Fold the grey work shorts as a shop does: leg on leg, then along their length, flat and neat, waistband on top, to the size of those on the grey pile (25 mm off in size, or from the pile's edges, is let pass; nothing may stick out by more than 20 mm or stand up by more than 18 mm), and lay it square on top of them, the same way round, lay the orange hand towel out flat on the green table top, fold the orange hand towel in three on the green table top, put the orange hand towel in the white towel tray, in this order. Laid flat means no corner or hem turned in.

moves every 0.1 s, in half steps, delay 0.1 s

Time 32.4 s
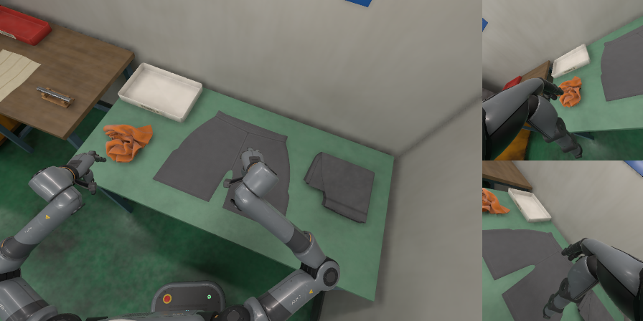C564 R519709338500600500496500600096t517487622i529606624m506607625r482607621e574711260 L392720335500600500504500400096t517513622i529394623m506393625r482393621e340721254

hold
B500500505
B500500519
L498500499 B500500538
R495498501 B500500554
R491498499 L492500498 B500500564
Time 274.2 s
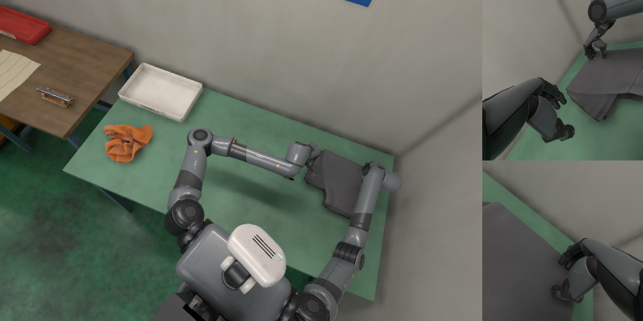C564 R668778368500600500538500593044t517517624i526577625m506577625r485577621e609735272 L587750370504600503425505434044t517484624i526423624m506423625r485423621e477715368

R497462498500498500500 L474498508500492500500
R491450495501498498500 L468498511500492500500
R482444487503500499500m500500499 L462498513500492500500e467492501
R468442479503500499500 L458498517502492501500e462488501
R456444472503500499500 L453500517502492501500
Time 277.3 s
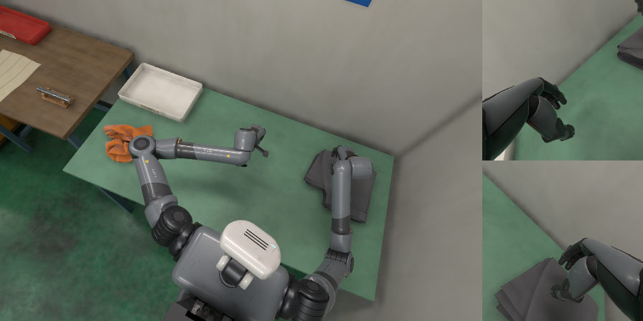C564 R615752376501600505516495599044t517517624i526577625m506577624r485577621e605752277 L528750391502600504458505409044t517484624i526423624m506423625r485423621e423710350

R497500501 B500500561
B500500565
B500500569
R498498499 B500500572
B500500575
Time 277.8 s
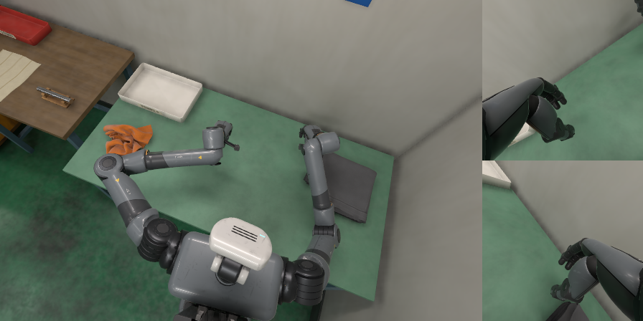C564 R580752399500600505492495600044t517517624i526577625m506577624r485577621e595752301 L493750393501600505480505402044t517484624i526423624m506423625r485423621e400710328

L498498499 B500500579
B500500581
L498500499 B500500583
B500500585
B500500586
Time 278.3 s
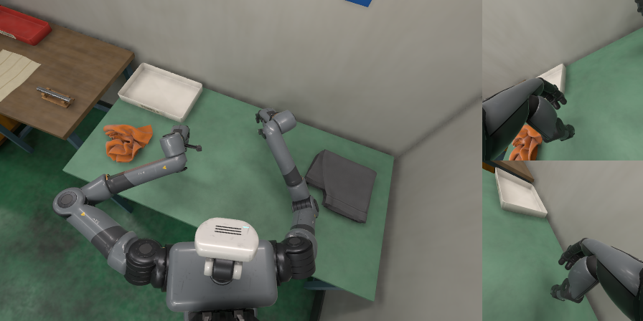C564 R525752416498600504460495592044t517517624i526577625m506577624r485577621e574752326 L445750382499600505513505401044t517484624i526423624m506423625r485423621e380710293

B500500587
L501500498502498501500 B500500588
B500500588
L501498498500500500500 B500500588
L500498500 B500500588
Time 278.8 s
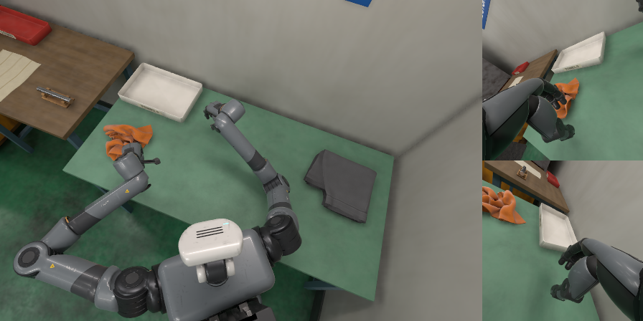C564 R470752415497600503433495574044t517517624i526577625m506577624r485577621e544752345 L404750356497600504545505411044t517484624i526423624m506423625r485423621e371710252

B500500587
B500500585
B500500583
B500500582
B500500579
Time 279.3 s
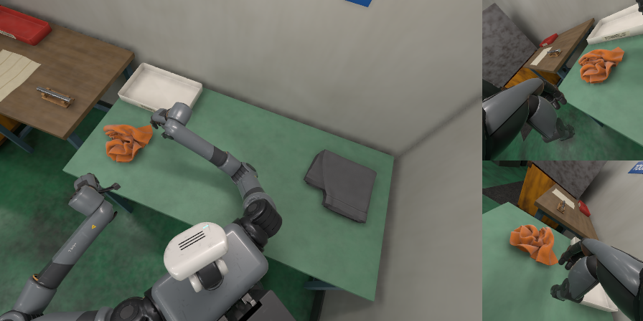C564 R423752399496600502415495552044t517517624i526577625m506577624r485577621e511752354 L377750325496600504568505427044t517484624i526423624m506423625r485423621e376710211

B500500576
B500500574
B500500571
B500500566
L502500501 B500500562
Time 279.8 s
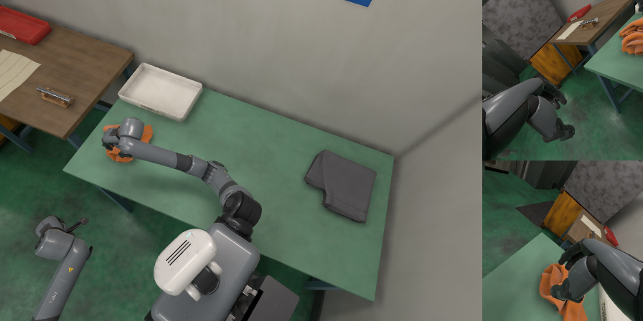C564 R384752372496600501404495527044t517517624i526577625m506577624r485577621e481752352 L360750287496600502586505448044t517484624i526423624m506423625r485423621e389710179

B500500558
R502500501 B500500553
B500500549
B500500544
B500500539
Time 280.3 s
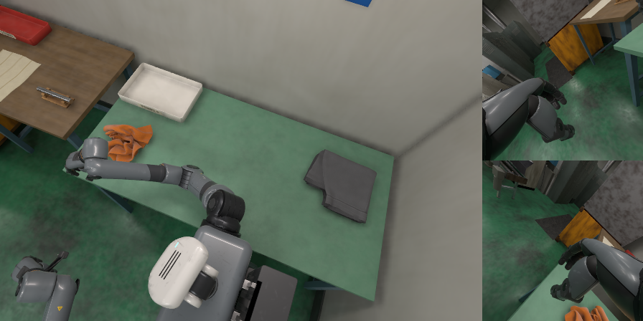C564 R359752343495600500400495505044t517517624i526577625m506577624r485577621e461752346 L354750255495600501595505468044t517484624i526423624m506423625r485423621e404710158

R501500503 L501498503 B500500534
B500500529
B500500524
B500500518
R503500502 L501500503 B500500513
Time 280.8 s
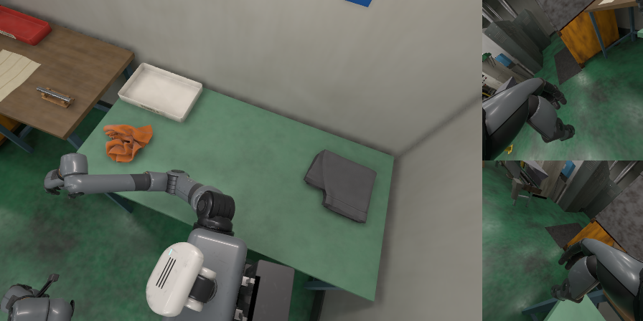C564 R350752328495600500400495495044t517517624i526577625m506577624r485577621e451752341 L354750240495600501598505478044t517484624i526423624m506423625r485423621e414710149

B500500507
B502500502
R499498502 L500500500 B507500499
R497500501 B515500499
B524500499
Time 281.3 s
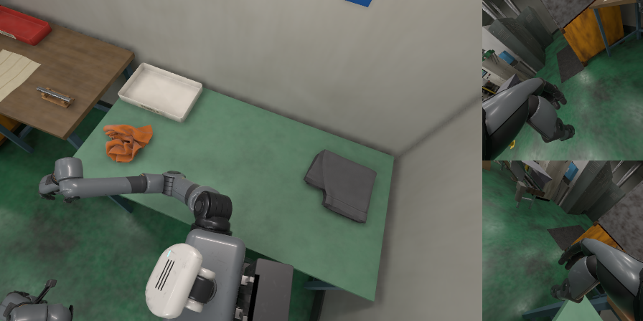C564 R347751327495600500400495494044t517517624i526577625m506577624r485577621e447752342 L352749239495600501598506480044t517484624i526423624m506423625r485423621e412710149

B532500499
B539500499
B546500499
B553500499
B558500499
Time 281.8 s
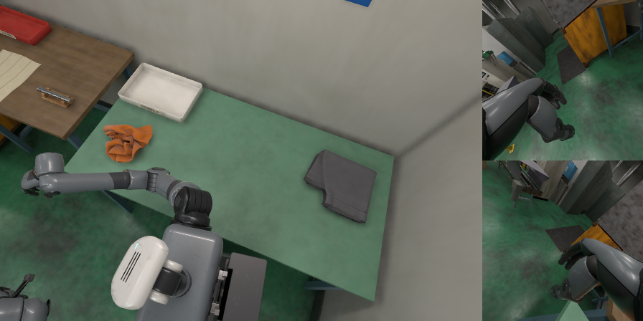C564 R328751331495600500400495494044t517517624i526577625m506577624r485577621e425752346 L333750244495600501598505479044t517484624i526423624m506423625r485423621e390710153

B562500499
B566500499
B568500499
B569500499
B570500499
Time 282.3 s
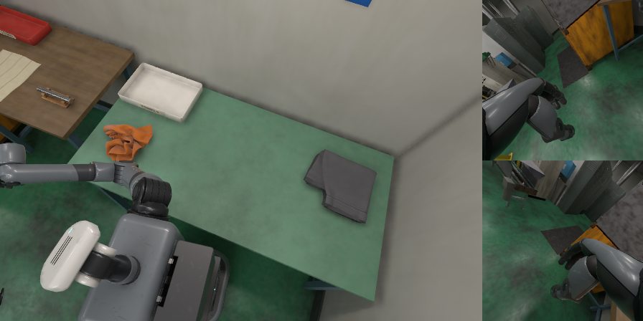C564 R293752339495600500400495494044t517517624i526577625m506577624r485577621e391752353 L298750251495600501598505479044t517484624i526423624m506423625r485423621e355710161

B569500499
B566500499
B563500500
B560500500
B554500499
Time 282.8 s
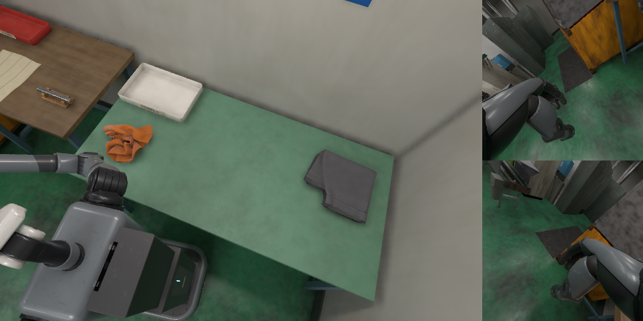C564 R255752347495600500400495494044t517517624i526577625m506577624r485577621e357752361 L260750259495600501598505479044t517484624i526423624m506423625r485423621e320710168

B548500499
B541500499
B533500500
B526500500
B518500500
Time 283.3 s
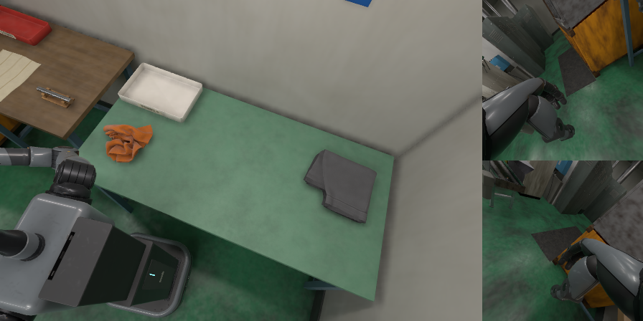C564 R235752352495600500400495495044t517517624i526577625m506577624r485577621e336752365 L239750264495600501598505479044t517484624i526423624m506423625r485423621e299710172

B509500500
B502500498
B500500493
B500500484
B500500475
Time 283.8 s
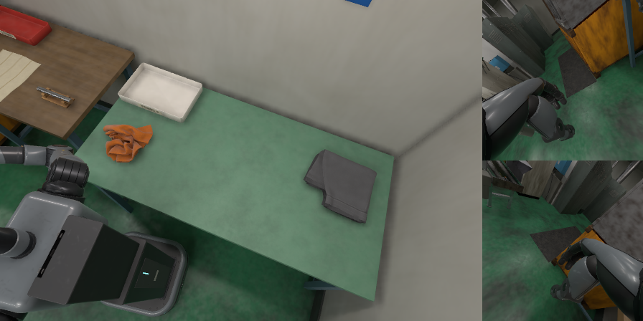C564 R235751355495600500400495497044t517517624i526577625m506577624r485577621e336752367 L238750267495600501597505477044t517484624i526423624m506423625r485423621e295710175

R500502504 L498502503500502500500 B499500467
R502500504500502500500 B500500461
R503498502 L503498502 B500500454
B500500448
L499500502 B500500441
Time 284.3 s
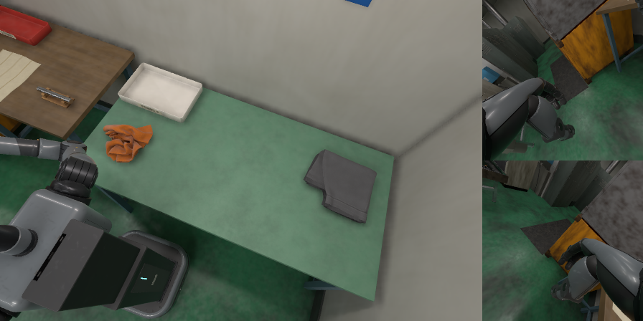C564 R248751374495600501401495511044t517517624i526577625m506577624r485577621e352752373 L239750287495600502593505463044t517484624i526423624m506423625r485423621e282710189

R501500503 B500500436
B500500431
B500500427
L502498501 B500500423
B500500420
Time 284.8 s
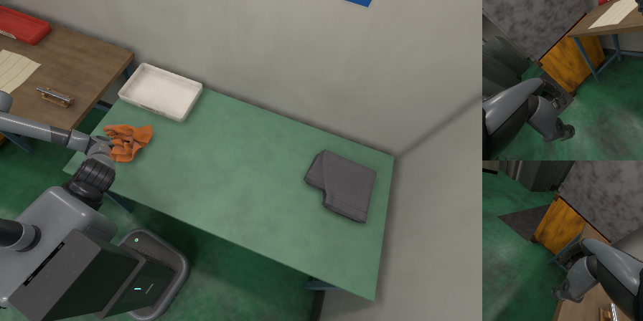C564 R279751406496600502407495535044t517517624i526577625m506577624r485577621e380752378 L248750324496600503581505441044t517484624i526423624m506423625r485423621e265710219

R502500501 L502500501 B500500418
B500500416
B500500415
B500500415
B500500415
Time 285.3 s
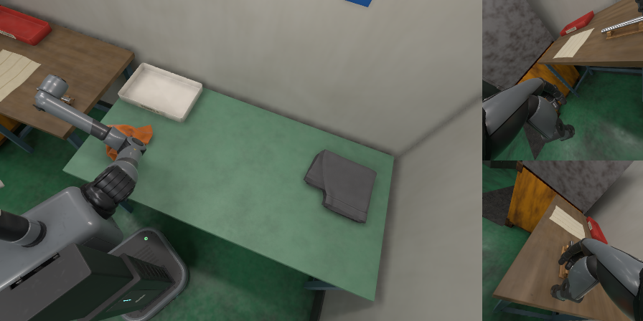C564 R325752432496600503422495562044t517517624i526577625m506577624r485577621e413752374 L271750363497600504559505419044t517484624i526423624m506423625r485423621e255711259

B500500416
B500500419
B500500423
B500500427
B500500430
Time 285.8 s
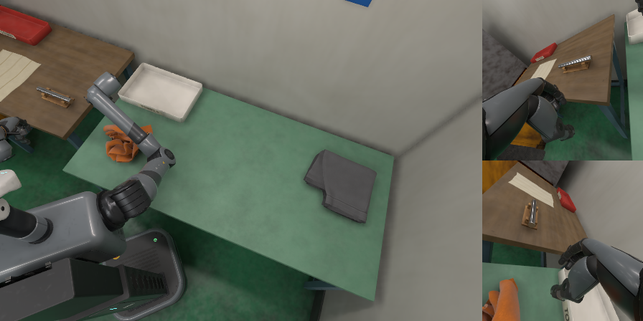C564 R381752442497600504446495584044t517517624i526577625m506577624r485577621e443752361 L307750395498600505530505405044t517484624i526423624m506423625r485423621e258711297

B500500436
R498500499 B500500441
L498500499 B500500447
B500500454
R498498499 B500500462
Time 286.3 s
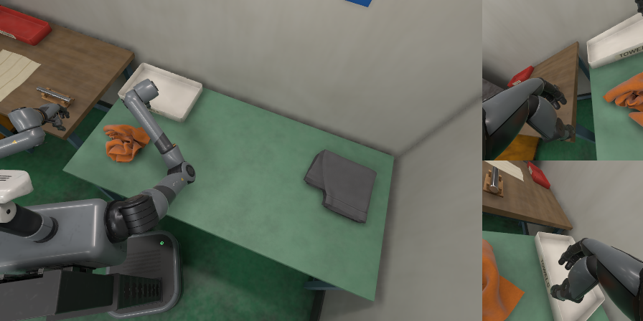C564 R415752440498600504464495593044t517517624i526577625m506577624r485577621e461752347 L334750408499600505510505401044t517484624i526423624m506423625r485423621e266711324

L498500499 B500500469
B500500475
R497500501 L498500499 B500500483
R496500500 L497500498 B500500491
hold
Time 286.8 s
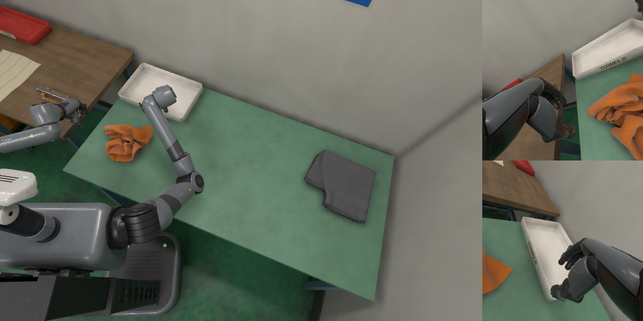C564 R431752436499600505473495596044t517517624i526577625m506577624r485577621e467752340 L347750412500600505500505400044t517484624i526423624m506423625r485423621e271710333

hold
hold
hold
hold
R495502497i500499500m500499500r500496500 L500504507
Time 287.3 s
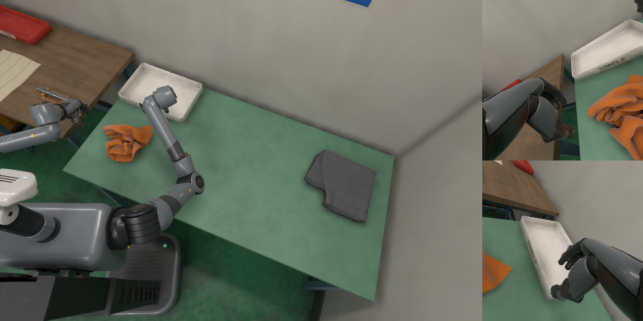C564 R431752436499600505473495596044t517517624i526577625m506577624r485577621e467752340 L347750412500600505500505400044t517484624i526423624m506423625r485423621e271710333

R489506496t500507499i500496500m500498500 L501506514500502500500
R487510495498498499500t500502500i500498500r500498500 L502510520502504501500
R485512494t500504500i500498500r500499500 L503512523503504499500
R482514492t501512498i499493499m500496499 L504516528503504499500
R477516491500498500500t500501500i500499500m500499500 L506518534503506499500
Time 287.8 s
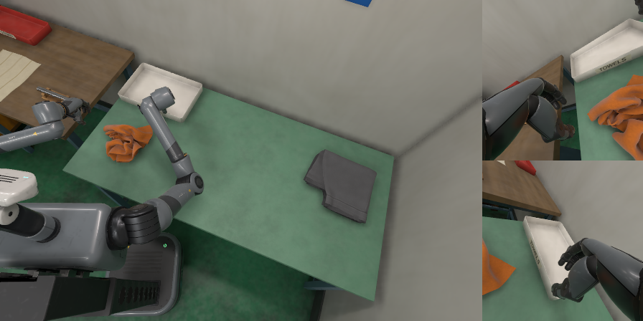C564 R427754434499600504472496596033t517524623i526573624m506574624r485573621e466753340 L348753418500600507498507400044t517484624i526423624m506423625r485423621e273713335

R474518489498498499500t500506499i500495499m500497500 L508524537503506499500
R469522489497498501500t499494501i500502501m500500501 L508528542503506499500
R466526487497496501500 L512532544503508499500
R467528485498496499500t500494501 L515536546504510500500
R464530486498496499500i500501500 L517540547504510500500
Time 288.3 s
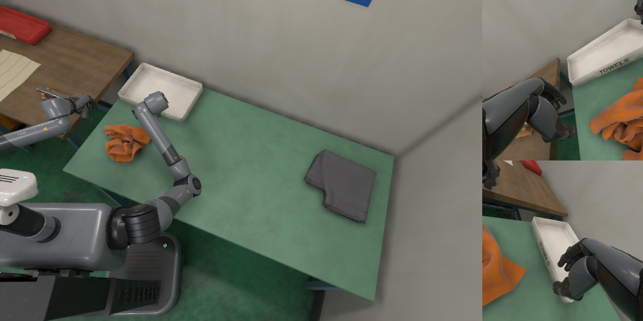C564 R419760431500600502469498595035t517522623i526573625m506573625r485573621e463756338 L351761429501600509490509401044t517484624i526423624m506423625r485423621e278718340

R462532485498496499500 L518544545504510500500
R460534486498496499500 L519546543505508499500
R463532488498496499500 L521544540505508499500e528520519
R468532488498496499500 L522544534505508499500e526518515
R474530489499496502500 L521542528505506499500
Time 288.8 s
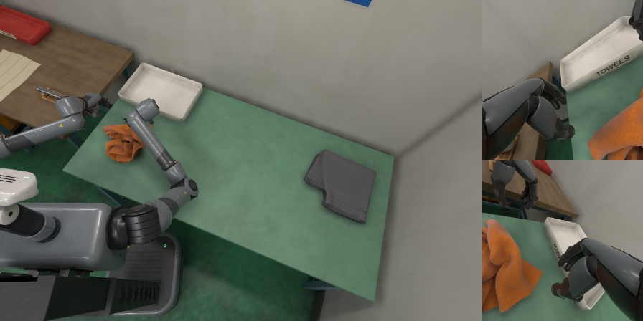C564 R410768428500600501466499594036t517520624i526573625m506573625r485573621e460759336 L356772440502599512483512402044t517484624i526423624m506423625r485423621e286724346

R482528492499496502500 L515538518503504499500
R486526492 L509534512503504499500
R490522494 L505530507
R493518496 L502528504
R495516497 L503522502
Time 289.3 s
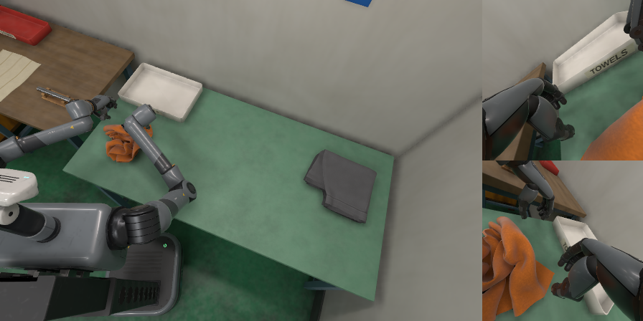C564 R405775426500600500464500593036t517520624i526573625m506573625r485573621e459762334 L359781444503599514479514403044t517484624i526423624m506423625r485423621e291729347

R497514498 L502518501
R498508499 L500510500
hold
hold
hold
hold
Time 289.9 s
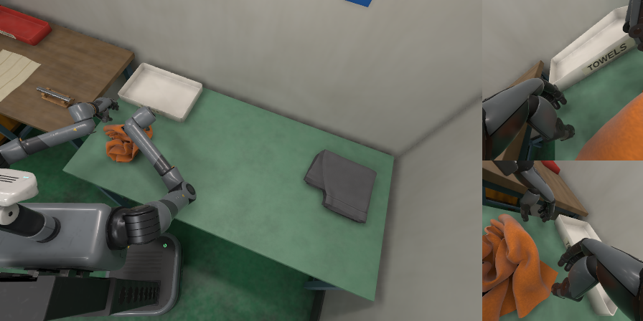C564 R405778426500600500464500593036t517520624i526573625m506573625r485573621e458762333 L359784444503599514479514403044t517484624i526423624m506423625r485423621e291730347

L502500501
R503500499
hold
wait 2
L499502497
L498504496
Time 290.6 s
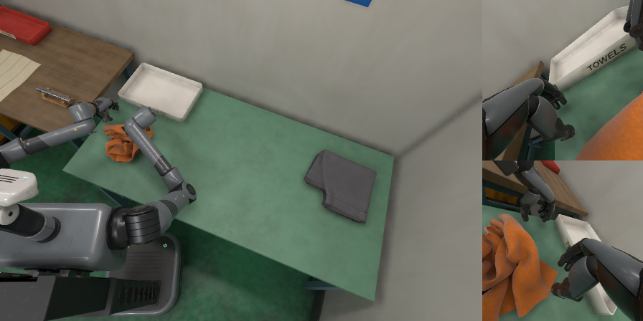C564 R405778426500600500464500593036t517520624i526573625m506573625r485573621e459762333 L359785444503599514479514403044t517484624i526423624m506423625r485423621e291730347

L496506495
L495506493
L495506488
L496506486
L497504482
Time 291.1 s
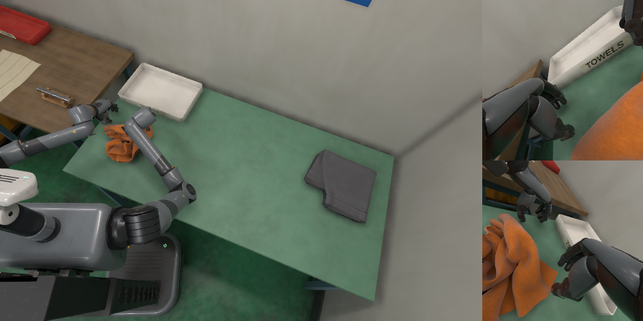C564 R405778426500600500464500593036t517520624i526573625m506573625r485573621e459762333 L358786441503599514479514403044t517484624i526423624m506423625r485423621e290731345

L497502477
L498500476
L501500475
L500500477499500502500
L498500483e491494495
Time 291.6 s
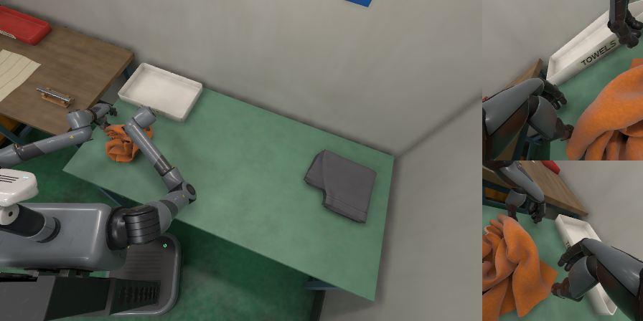C564 R405778426500600500464500593036t517520624i526573625m506573625r485573621e459762333 L358786435503599514479514403044t517484624i526423624m506423625r485423621e286732342

L499502490e494494499
L500502493
L500504496
L501504498
R500500500 L500504500
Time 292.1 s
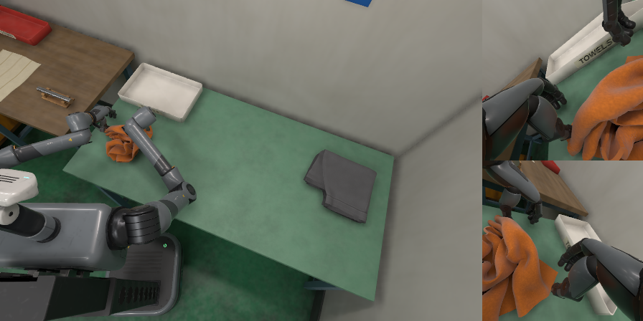C564 R405778426500600500464500593036t517520624i526573625m506573625r485573621e458762333 L358787434503599514479514403044t517484624i526423624m506423625r485423621e285731341

L500502500
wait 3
L500502500
Lt500499500
L500502500
L500504500
hold
hold
L499504502
hold
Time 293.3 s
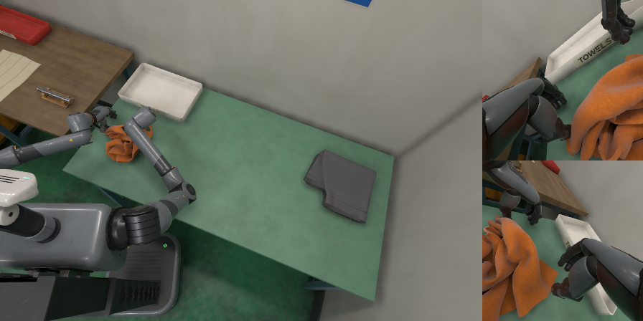C564 R405778426500600500464500593036t517520624i526573625m506573625r485573621e458762333 L358788434503599513479514403044t517483624i526423624m506423625r485423621e285732341

L500504500
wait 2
L501504505
L504504514
L507502520t501500500
L507502523
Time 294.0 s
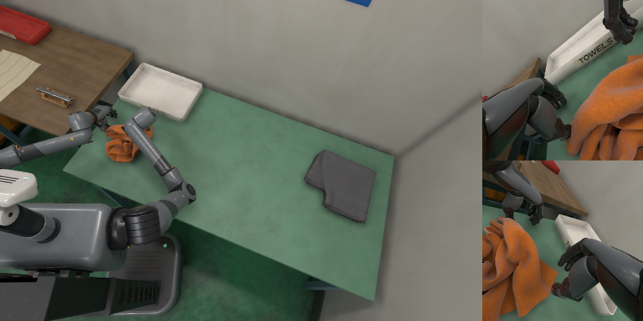C564 R405778426500600500464500593036t517520624i526573625m506573625r485573621e458762333 L358788436502599513479514403044t517483624i526423624m506423625r485423621e287732343

L507502523
L506500522
L506502522
L507502523
L507500523
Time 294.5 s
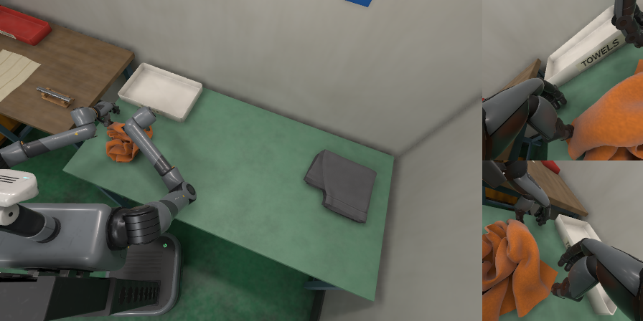C564 R405778426500600500464500593036t517520624i526573625m506573625r485573621e458762333 L360788442502599513479513403044t517484624i526423624m506423625r485423621e292732346

L507500523
L506500522
L508500521t500499500
L507500520
L507500523
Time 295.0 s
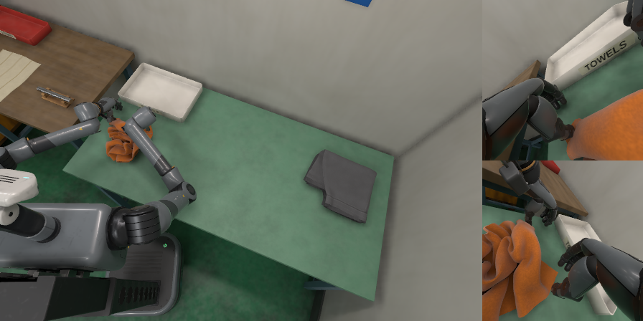C564 R405778426500600500464500593036t517520624i526573625m506573625r485573621e459762333 L363788448502599513479513403044t517484624i526423624m506423625r485423621e297732349

L505500519
hold
Lt499500500
hold
hold
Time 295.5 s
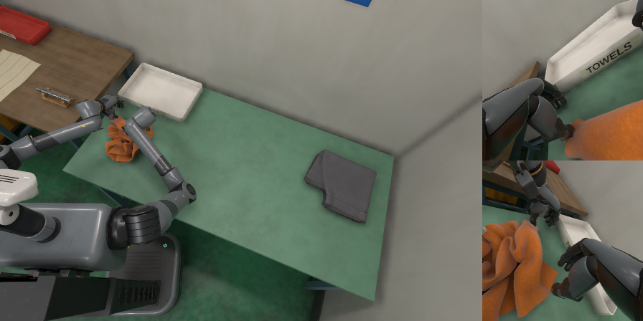C564 R405778426500600500464500593036t517520624i526573625m506573625r485573621e459762333 L363788450502599514479514403043t517483624i526423624m506423625r485423621e299732351

R498504499
R496510500
R496518500498502499500
R496524500
R494528499500502500500
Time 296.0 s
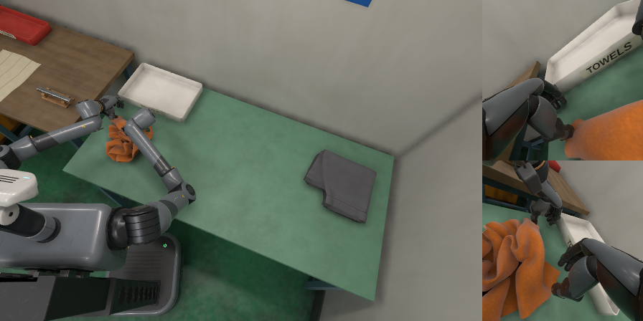C564 R404781426500600499465501594036t517520624i526573625m506573625r485573621e458763332 L363788450502599514479514403044t516483624i526423624m506423625r485423621e299732351

R496532500
R498530499
R498526499 Lt501500500
R498520499
R499514497
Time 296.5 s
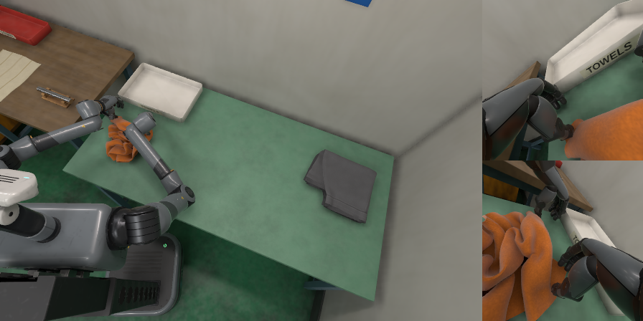C564 R403789425500600500465500594036t517520624i526573625m506573625r485573621e457765330 L363788450502599514479514403043t517483624i526423624m506423625r485423621e299732351

hold
R500502500
hold
Lt500501500
hold
R500504500 L500502500
L500504500
R500506500 L500506500
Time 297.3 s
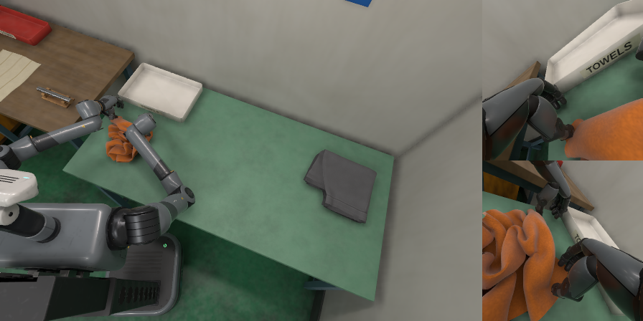C564 R403790425500600500465500594036t517520624i526573625m506573625r485573621e457765330 L363788450502599514479514403044t517483623i526423624m506423625r485423621e299732351

hold
R500506500t499500500 L500506500t500501500
L499508502
R500508500
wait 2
Rt500502500i500497500m500498500r500498500
Rt500505500i499494500m500495500r500495500
Rm500495500 L499508502
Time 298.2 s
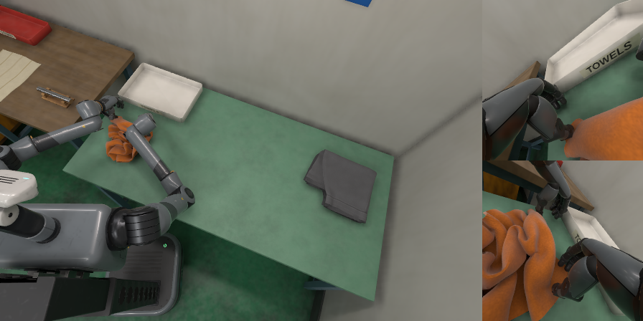C564 R403790425500600500465500594031t516522624i526569625m506570625r485570621e457765329 L363788450502599514479514403043t517483623i526423624m506423625r485423621e299732351

Rt500505500i499494500m500495500r500495500
Rt500505500i499494500m500495500r500495500
Rt501505500i499494500m500495500r500495500
Rt501505500i499493500m500495500r500495500
R502510501t501505500i499493500m500495500r500495500
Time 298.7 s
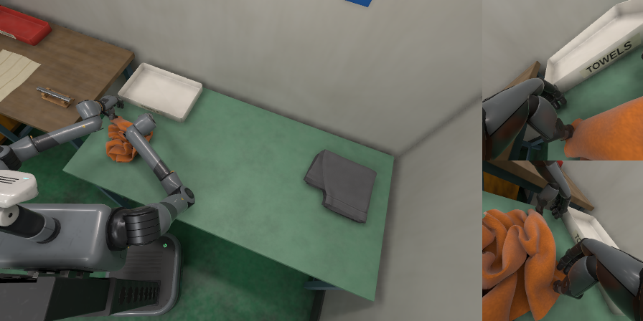C564 R403790425500600500465500594018t517527624i525560625m506562625r486562621e457765329 L363788450502599514479514403044t517483623i526423624m506423625r485423621e299732351

Rt500506500i499493499m500495500r500495500
R502508501t500506500i499492499m500495500r500495500
Rt500507500i499493500m500495500r500495500 Lt500502501
Rt500507500i499494500m500495500r500495500 L502510501
Rt501508499i499494499m500495500r500495500
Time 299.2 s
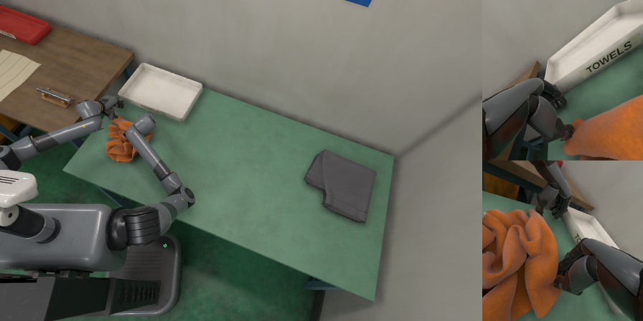C564 R403790425500600500465500594005t516532625i524552625m506556625r487555621e457765329 L363788450502599514479514403044t517483624i526423624m506423625r485423621e299732351

Rt501504499m500494500r500495500 L499510502
R501510503m500494500r500495500
Rt501507498i500498499m500498499r500495500
Rt502517495i499493497m500497497
Rt503527491i499487495m500494496 Lt501502500
